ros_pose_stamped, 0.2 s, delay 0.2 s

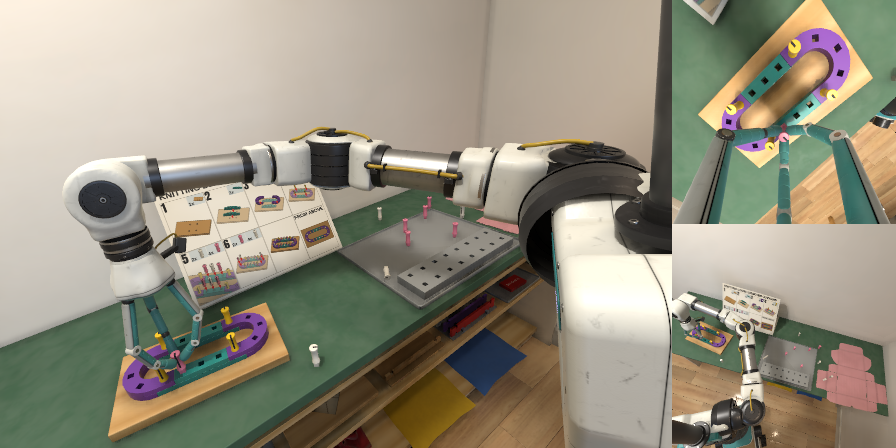R 615 122 875, -1 3 -100, -96 29 1, 7, tips 0 -10 199, 8 5 199, -9 6 199. Base. Camera 159 288 1271, 48 -76 -44, -87 -49 -11
pose: {position: {x: 0.6146, y: 0.1223, z: 0.8754}, orientation: {x: -0.597, y: 0.802, z: 0.015, w: 0.007}}
gripper: {position: 0.0071}
thumb: {thumb_x: 0.0000, thumb_y: -0.0097, thumb_z: 0.1988}
index: {index_x: 0.0080, index_y: 0.0051, index_z: 0.1987}
middle: {middle_x: -0.0092, middle_y: 0.0055, middle_z: 0.1989}
base: {forward: 0.0000, left: 0.0000, turn_left: 0.000}

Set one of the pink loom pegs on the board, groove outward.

pose: {position: {x: 0.6149, y: 0.1220, z: 0.8662}, orientation: {x: -0.597, y: 0.802, z: 0.015, w: 0.007}}
gripper: {position: 0.0000}
thumb: {thumb_x: 0.0000, thumb_y: -0.0019, thumb_z: 0.1961}
index: {index_x: -0.0028, index_y: -0.0007, index_z: 0.1942}
middle: {middle_x: 0.0027, middle_y: -0.0016, middle_z: 0.1939}
base: {forward: 0.0000, left: -0.0001, turn_left: 0.000}
